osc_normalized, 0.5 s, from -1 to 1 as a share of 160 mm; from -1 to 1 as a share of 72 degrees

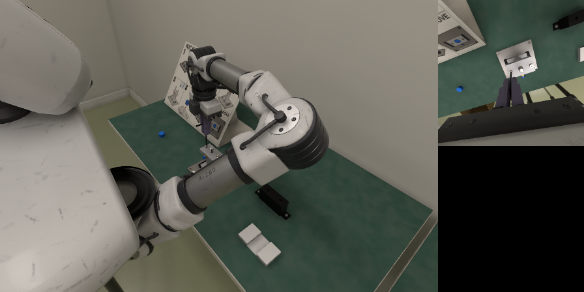R 553 223 177, 1 -1 -100, -3 -100 1, 4. Base. Camera 231 -327 669, 42 62 -66, 83 -55 1

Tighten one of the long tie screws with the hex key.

[0.000, 0.001, 0.022, 0.000, -0.001, -0.024, 0.99, 0.000, 0.000, 0.000]
